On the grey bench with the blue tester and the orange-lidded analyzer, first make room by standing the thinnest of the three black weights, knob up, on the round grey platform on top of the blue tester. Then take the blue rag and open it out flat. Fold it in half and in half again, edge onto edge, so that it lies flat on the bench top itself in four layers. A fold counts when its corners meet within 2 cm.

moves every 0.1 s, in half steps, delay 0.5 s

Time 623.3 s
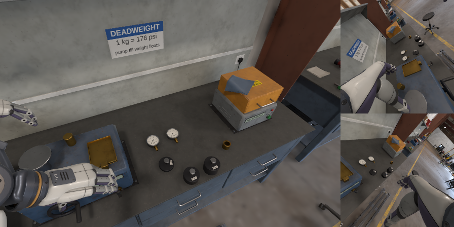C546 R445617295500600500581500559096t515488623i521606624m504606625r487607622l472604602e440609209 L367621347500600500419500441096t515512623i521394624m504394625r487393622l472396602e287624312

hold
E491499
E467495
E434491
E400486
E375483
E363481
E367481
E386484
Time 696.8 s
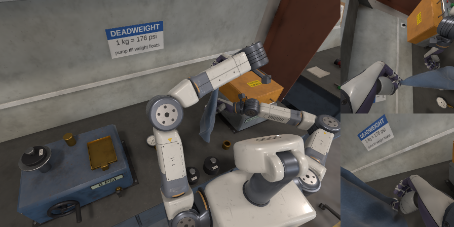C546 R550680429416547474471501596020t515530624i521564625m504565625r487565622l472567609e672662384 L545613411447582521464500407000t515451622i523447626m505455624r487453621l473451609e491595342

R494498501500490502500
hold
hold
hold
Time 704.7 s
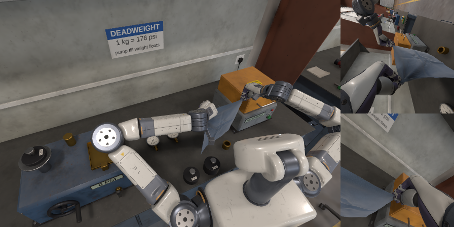C546 R597662433492597524468474591000t515548624i523555627m505544624r487547622l472549609e683648370 L537662404481576563414518452000t514451622i523448626m505455624r487453621l473451609e445625341

hold
hold
hold
hold
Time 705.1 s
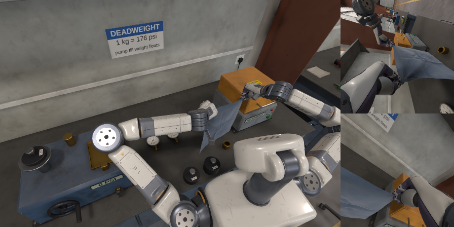C546 R597662433492597524468474591000t515548624i523555627m505544624r487547622l472549609e683648370 L537662404481576563414518452000t514451622i523448626m505455624r487453621l473451609e445625341

hold
hold
hold
hold
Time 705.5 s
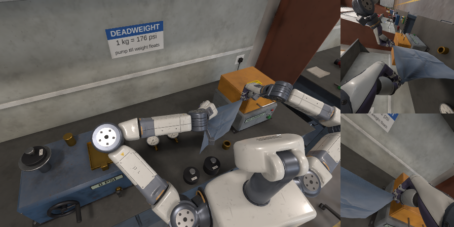C546 R597662433492597524468474591000t515548624i523555627m505544624r487547622l472549609e683648370 L537662404481576563414518452000t514451622i523448626m505455624r487453621l473451609e445625341

hold
hold
hold
R494516511 L494516513
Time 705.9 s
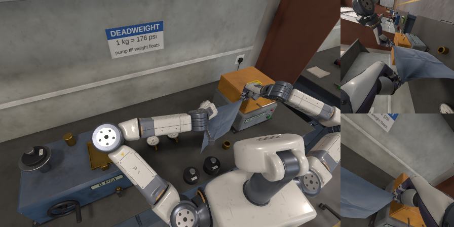C546 R597662433492597524468474591000t515548624i523555627m505544624r487547622l472549609e683648370 L537662404481576563414518452000t514451622i523448626m505455624r487453621l473451609e445625341

R489532526 L489532526498500500500
R480556545 L480556545492500501500
R475572558 L475570560490498500500
R472580564 L472578566490498498500e494544521
R472578564 L471576568492498499500e496542520
R470572564500502500500e467512539 L470572566492498499500e500540520
R470572566e462512542 L469572568492496499500e502542523
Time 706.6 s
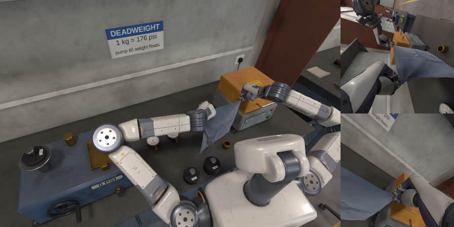C546 R595667438492597524468474591000t515548624i523555627m505544624r487547622l472549609e681649373 L535668408481577561414517452000t514451622i523448626m505455624r487453621l473451609e444629343

R469570570502502498500e458514543 L469570570492496499500e506538523
R469574570502502498500 L469570572494496499500e511538526
R469572570 L471570572494496499500e513536527
R469570570502504500500 L471568570494496497500
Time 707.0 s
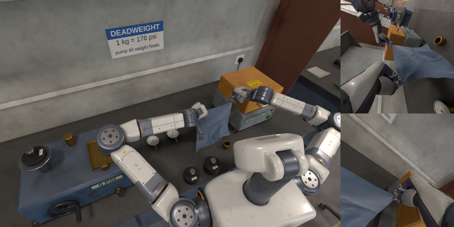C546 R589683451492597524469475592000t515548624i523555627m505544624r487547622l472549609e675653380 L530683422480581556415514450000t514451622i523448626m505455624r487453621l473451609e444638348

R469568570 L469568570494496497500
R467570569500504498500 L469570572494496499500
R467570569 L469570572492494499500
R467572569 L469570572492494499500
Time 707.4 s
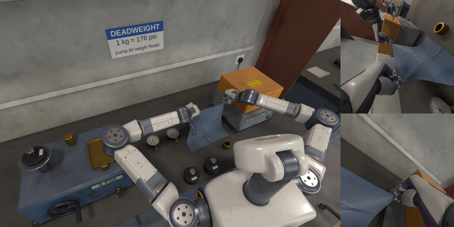C546 R583697465493597524469475592000t515548624i523555627m505544624r487547622l472549609e666657388 L523697436479584551416512446000t514451622i523448626m505455624r487453621l473451609e446645353

R471570570502502500500e433530531 L469568572494496499500e535530533
R471568568502504500500 L469570570494496499500e539534533
R469568570502504498500 L471568572494496497500e543546534
R467568567 L469568568494494497500e545556535
